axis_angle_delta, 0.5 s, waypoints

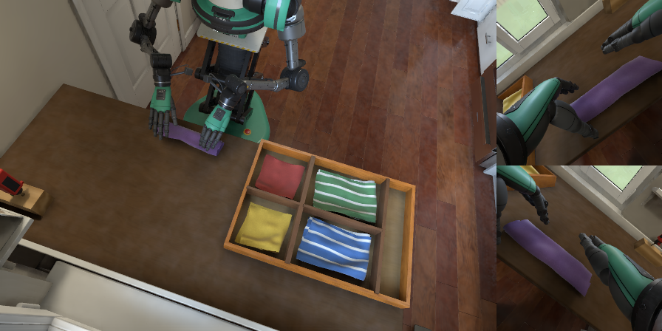R 484 -81 788, 3 15 -99, 98 17 5, 30, tips 55 104 74, 26 144 96, 4 153 102, -18 145 97, -40 123 85. L 493 81 788, 3 -15 -99, -98 17 -6, 96, tips 23 7 125, 21 -106 124, 4 -108 126, -13 -113 120, -30 -107 100. Base. Camera 1098 355 1764, -47 -8 -88, -30 95 7

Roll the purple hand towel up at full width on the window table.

right position: 0.0 0.0 -0.1; gripper: 6.0; thumb: 1.7 -6.4 3.9; index: -0.4 -2.5 2.1; middle: 0.0 -3.0 2.0; ring: 0.3 -1.6 1.4; little: 0.3 -0.5 0.6
left position: 0.1 0.0 0.0; thumb: -0.7 0.6 -0.2; index: 0.0 0.0 0.0; middle: 0.0 0.2 0.0; ring: 0.1 0.6 0.2; little: 0.2 0.2 0.2
base: 0.0 0.0 0.0
